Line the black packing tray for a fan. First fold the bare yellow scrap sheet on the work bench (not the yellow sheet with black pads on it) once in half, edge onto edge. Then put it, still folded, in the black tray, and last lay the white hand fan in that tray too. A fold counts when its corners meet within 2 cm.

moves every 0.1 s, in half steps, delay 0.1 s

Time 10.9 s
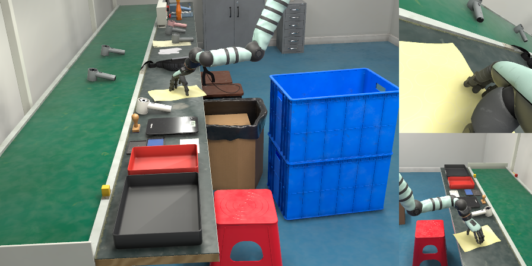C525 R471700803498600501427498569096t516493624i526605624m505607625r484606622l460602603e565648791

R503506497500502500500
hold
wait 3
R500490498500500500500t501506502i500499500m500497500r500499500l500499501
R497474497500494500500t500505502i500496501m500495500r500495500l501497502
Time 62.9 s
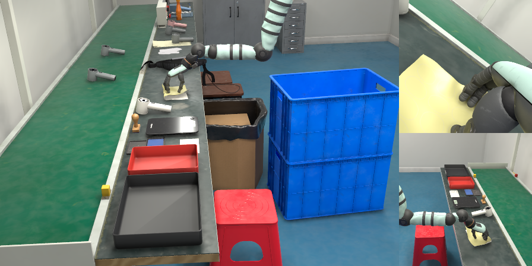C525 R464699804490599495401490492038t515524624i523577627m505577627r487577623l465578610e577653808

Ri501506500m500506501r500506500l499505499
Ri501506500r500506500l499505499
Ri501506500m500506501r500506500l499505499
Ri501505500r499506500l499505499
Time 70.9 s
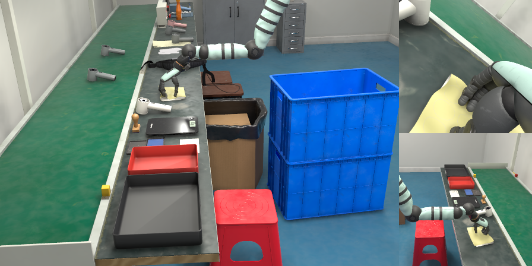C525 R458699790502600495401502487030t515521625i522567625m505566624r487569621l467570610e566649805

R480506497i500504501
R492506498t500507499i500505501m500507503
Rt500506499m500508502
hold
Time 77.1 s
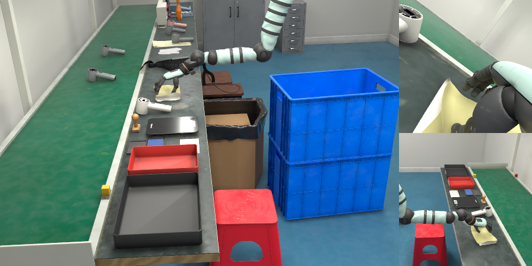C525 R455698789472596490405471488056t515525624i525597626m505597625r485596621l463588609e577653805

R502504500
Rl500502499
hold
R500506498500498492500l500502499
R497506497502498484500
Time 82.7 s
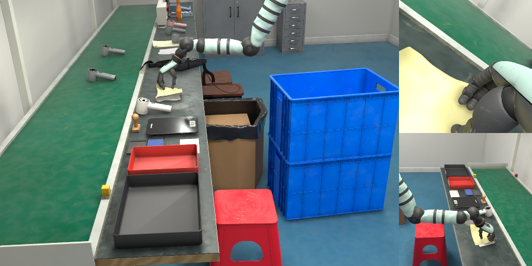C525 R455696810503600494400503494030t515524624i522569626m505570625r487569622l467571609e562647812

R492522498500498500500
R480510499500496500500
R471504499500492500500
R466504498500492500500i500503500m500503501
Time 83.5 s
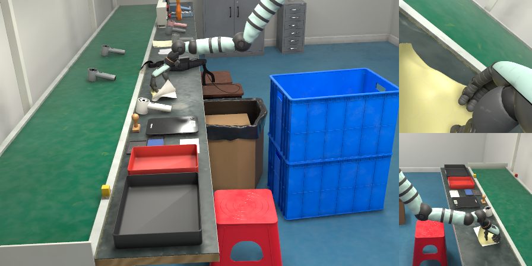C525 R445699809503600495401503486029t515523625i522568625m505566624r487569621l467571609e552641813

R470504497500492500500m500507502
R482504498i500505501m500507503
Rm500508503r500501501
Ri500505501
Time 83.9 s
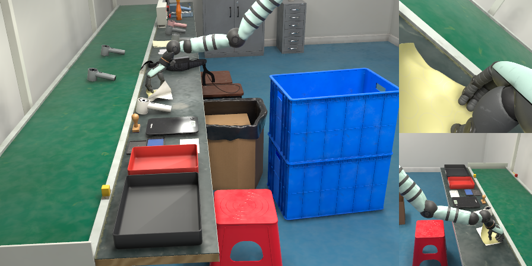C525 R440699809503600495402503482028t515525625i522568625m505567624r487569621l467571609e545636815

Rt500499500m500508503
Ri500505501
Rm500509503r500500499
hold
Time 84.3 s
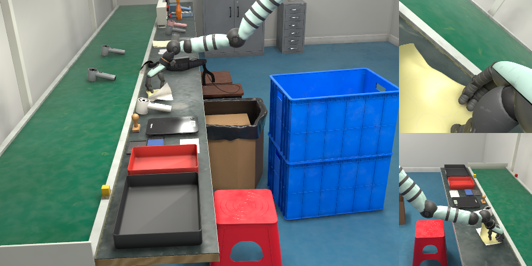C525 R440699809503600495402502482029t515524625i522570626m505568625r487570622l467571609e545636815

hold
Rm500509503
hold
R502504500498500501500m500510503
R502504500498500508500
R502502499497500514500
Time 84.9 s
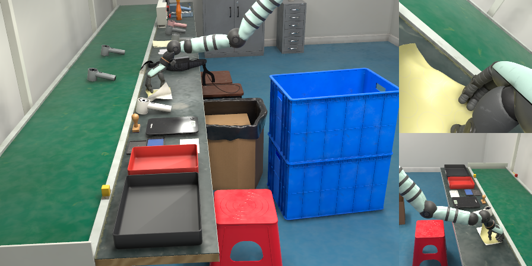C525 R440699809502600495402500482031t515524625i523572626m505570625r487570621l467571609e545637815

R504502499496500516500i500501500
R504502501497500512500i500498500
R502502499499500506500t500501500i500497499m500501500
Ri500497499m500494498
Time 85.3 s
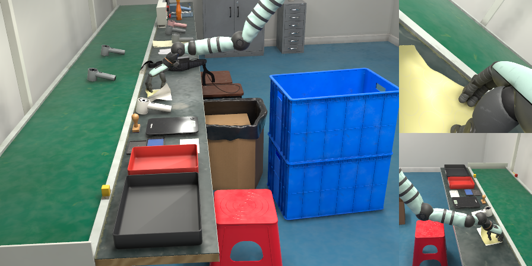C525 R440699809492599493402491482036t515524625i523572626m505577628r487570621l467571609e550640815

Rm500493498
R502504499t500502499m500494498
hold
Ri500505501m500503500r500505501l499505500
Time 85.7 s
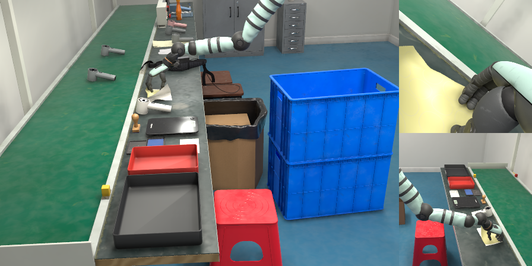C525 R440699809492599493402491482031t515524624i523570625m505570625r487570621l467571609e550640815

Rm500505501
Ri500505500m500505501r500505501l499504500
Ri501506500m500505501r500505501l499503500
Rm500505500r500505501
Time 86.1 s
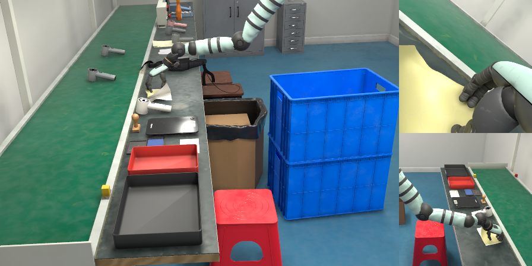C525 R440699809492599493402491482036t515524624i523575626m505575626r487575622l466576609e551640815

Ri501506500m500504500r500505501
Ri501506500m500504500r500505500l500501500
Rm500505500r500505500
Ri501506500r500505500l500501500
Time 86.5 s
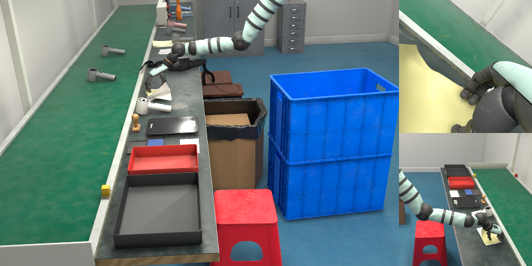C525 R440699809492599493402491482042t515524624i524582626m505581626r486582623l466578609e551641815

Rm500505500r500505500
Ri501506500m500505500r500504500
Ri501506500r500504499l500501500
Rm500504500r500503499
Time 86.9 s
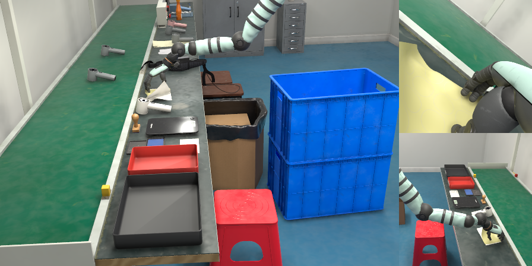C525 R440699809492599493402491482048t515524624i524586626m505587626r486588623l465578609e551641815

Ri501506499m500504499r500504499
Rm500504499r500504499
Rm500504499r500504499
Rm500503500
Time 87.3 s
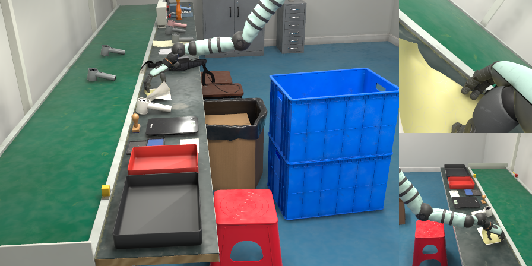C525 R440699809492599493402491482049t515526623i524589625m505592625r485592622l465579610e551641815

Ri500503500
Rr500502500
Ri500501500m500506500r500504500l500499500
Ri500502500
Rr500504500
Rr500504500
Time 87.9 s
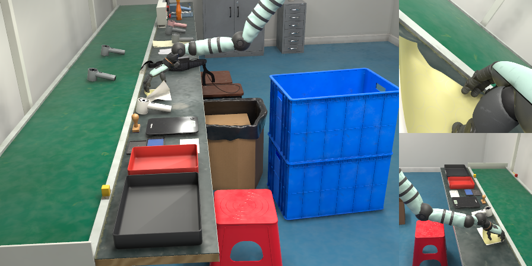C525 R440699809492599493402491482053t515527623i524590626m505599626r485595622l465578609e551641815

hold
Rr500503500
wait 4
R496504501496500493500
R494504501493500486500
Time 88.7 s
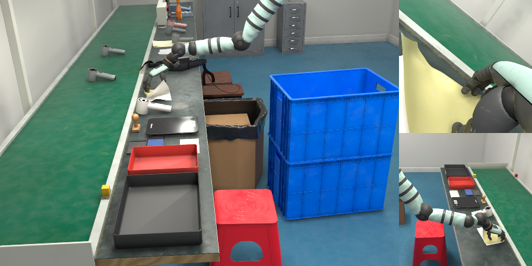C525 R440699809492599492402491482053t515527623i524590626m505600625r485599622l465578610e551641815

R492504500493500486500
R496506501495500486500
R498504501
R500504500499500496500
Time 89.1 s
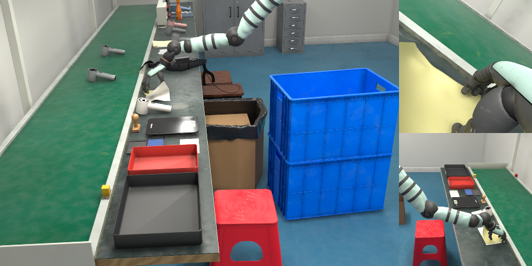C525 R439699809502599488402500482054t515526624i524589626m505599625r485599622l465578610e544635817

hold
hold
hold
hold
R500504500500498492500
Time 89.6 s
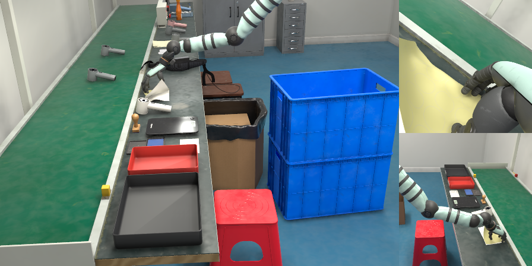C525 R439699809502599488402500482054t515526624i524589626m505599625r484600622l465578610e543635817

R498500500502498484500m500500501
R496498499503500478500
R498496500504500476500m500500501
R500498500505498479500i500502500
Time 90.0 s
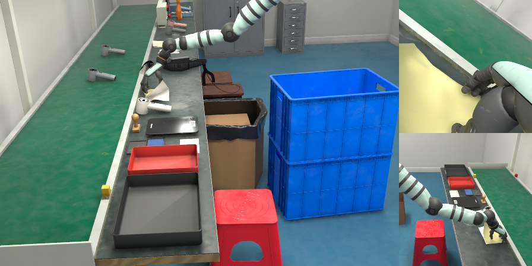C525 R438698809512599489402510481054t515525624i525592626m505598625r485600622l465578610e538630818

R502500500504498482500m500502500
R504502499m500503500
Ri500501500m500503500
Ri500501500m500503500
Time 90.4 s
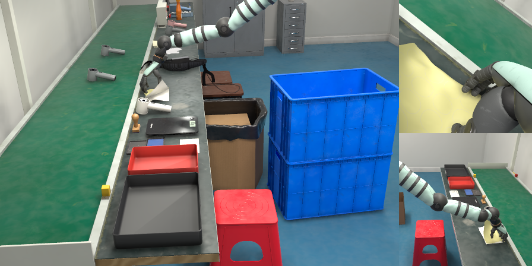C525 R438696809521597491404519481056t515525624i525593626m505600625r484600622l465578610e532623818

Ri500501500
Ri500501500
Ri500501500m500501500
R504496501i500501500m500500501
R504488499i500501500m500499501
R500480498502502500500i500501500m500499500
R501474494503504503500i500501500
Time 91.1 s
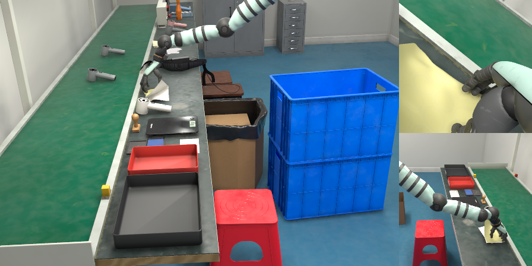C525 R439695809521597491404519481057t515525624i525595626m505600626r485600622l465578610e532624818

R504472493505506505500i500501500
R506472493504506507500i500501500
R503482495503504505500i500501500
Ri500501500
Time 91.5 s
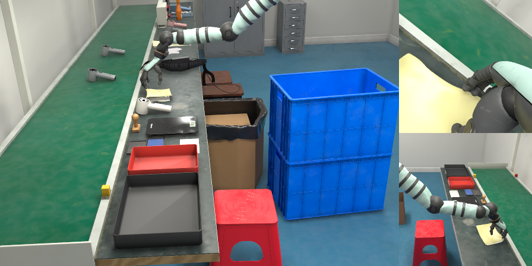C525 R439689808517598494402516485058t515525624i525597626m505600625r485600622l465578610e537629815

Ri500501500
Ri500501500
Ri500501500
R499500496t500484501i500499500m500498500r500499500l499506500
R491502477502502500500i500495500m500494500r500495500
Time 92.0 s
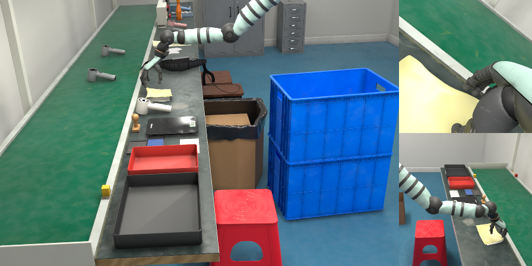C525 R439689807517598494402516486059t515525624i525599626m505600625r485600622l465578610e538630815

R482502457i499492500m500491500r501492500l499505500
R478504444502502500500i499490500m500490500r501490500
R478508447504504501500i500496500m500495500r501490500
R488522462i500496500m500495500r500496500
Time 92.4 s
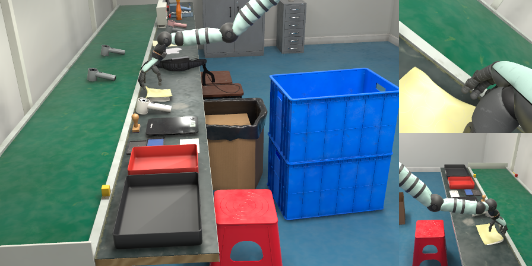C525 R436689800516599495402516488065t515510625i524590626m505590625r485591622l464585610e535628810

R494532480i500500499m500499500r500497500
R505536495t500505500i500498500m500499500
R511532498500502502500t500500499m500498500
R520520501t500501500i500497500m500499500
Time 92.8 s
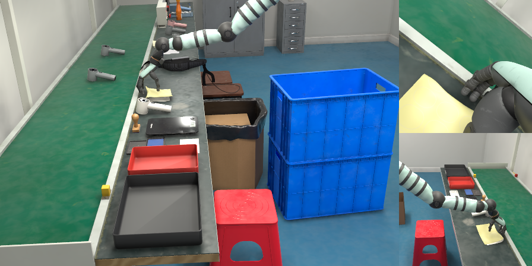C525 R434695794516599496402516489062t515510625i524587625m505587625r486585622l464585610e534627806

R528506503t500497500m500498500
R536500502500502500500
R543500502500504500500
R549500503
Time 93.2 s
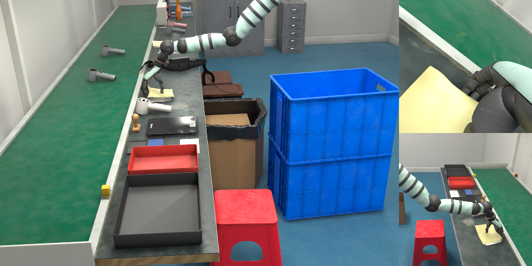C525 R440697794515599496402515490060t515510624i524584625m505585625r486585622l464585610e541633806

R550500504500502498500
R550502504500504498500
R549502501500504500500
R551500502
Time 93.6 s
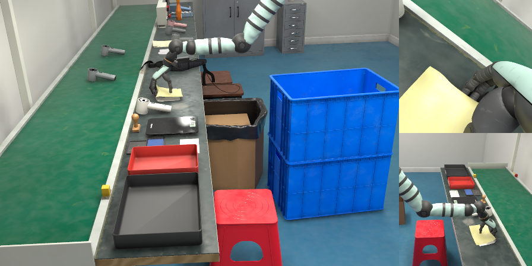C525 R451697795515599495401515493060t515509624i524584625m505585625r486585622l464585610e552642806

R550500504500504500500
R547502503
R541502501500502498500
R524500502
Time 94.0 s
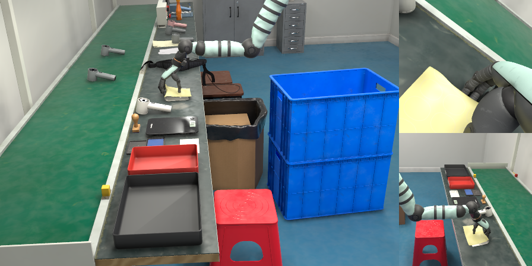C525 R462698795515599495401515496060t515509624i524584625m505585625r486585622l464585610e563648806

hold
hold
hold
hold
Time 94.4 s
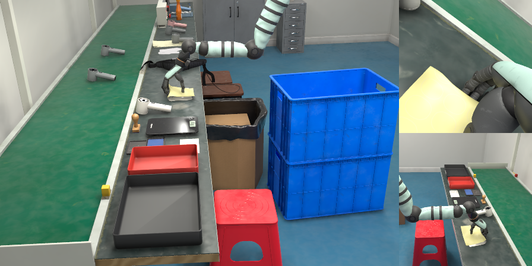C525 R465698796515599495401515496060t515509624i524584625m505585625r486585622l464585610e566649806

R494480499500500502500t500502500i500498500m500498500r500498500l500499500
R490460500499500506500t500505500i499494500m500494500r500495500l501495500
R502462500500500510500t500508500i499491500m500491500r501492500l502492500
R525482500499500512500t500510500i499490500m500490500r501490500l502491500
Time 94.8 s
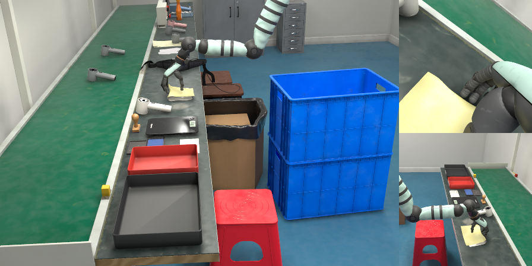C525 R464693796513599495401513496056t515511624i524582625m505582625r486583622l464583610e565649806

R535504498499502512500t500507500i500497500
R529516501500502510500i500498500m500499500r501494500l501494500
R516524500t500499500m500499500r500499500l500501500
R506530501500500502500t500502500i500496500m500496500r500497500l500498500
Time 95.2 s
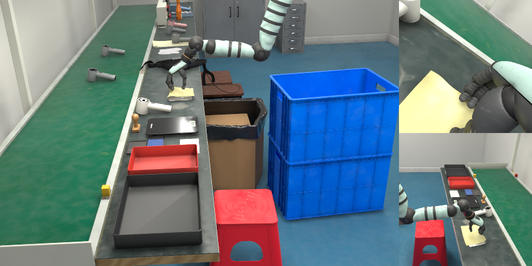C525 R469692795505600495400504497038t515520625i523574625m505573625r487573622l466573610e575653805

R502532500500500502500t500501500i500501500m500499500r500497500l501497500
R502530500500500502500t500506499i500498500m500499500r500496500l501495500
R492518500500500502500t500501500i500499500m500499500r500499500l500500499
R482506500t500501500i500499500m500499500l500499500
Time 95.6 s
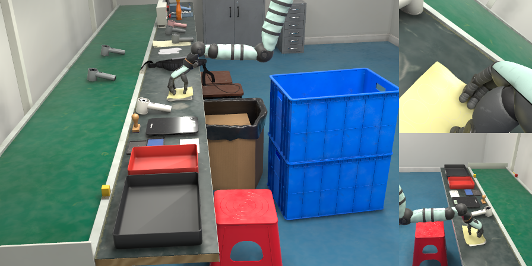C525 R470699796503600494400503497035t515522624i523573625m505571625r487569622l467570610e578654805

R480506499t500505500i500498500m500500501r500498500l501497500
R478504499t501511498i500497500m500500501r500497500
R476504498t501513497i500497499m500499500r500497500l501497500
R476502498t501511498i500498500m500500501r500497500l501497500
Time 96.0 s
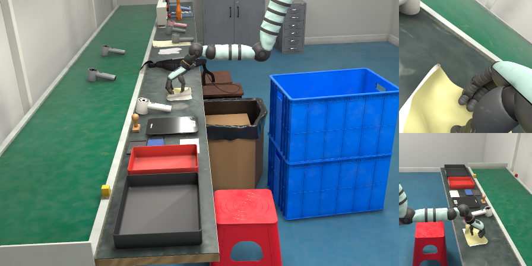C525 R466699796503600494400502497028t515523625i522567625m505566624r487567622l468567610e574652805

R484502498t500506499i500500501
Rt500503500i500501501m500501501
Rm500501501r500498500l500499500
Rt500502500l500498500
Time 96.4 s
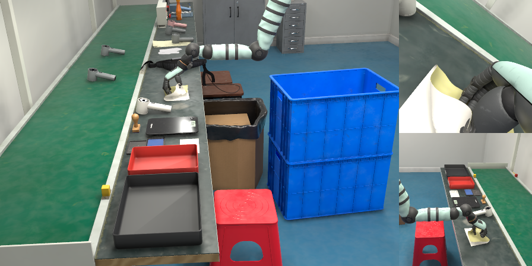C525 R463699795503600494400502497023t516528624i522565625m505565624r488564622l468564610e571651805

R500504500m500500501r500498500
hold
hold
Rt500502500
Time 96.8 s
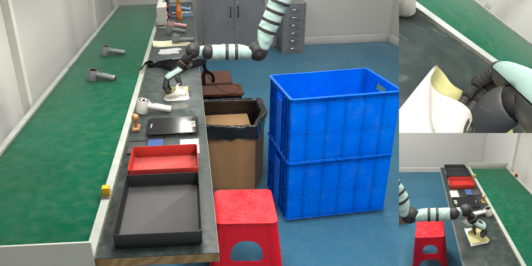C525 R463699795502600494400502497023t516527624i522566625m505564624r488562622l469562609e571651805

hold
Rr500499500l500499500
R502504500500500502500
R502502500498500508500
R504500501496500516500
R504500501498500518500
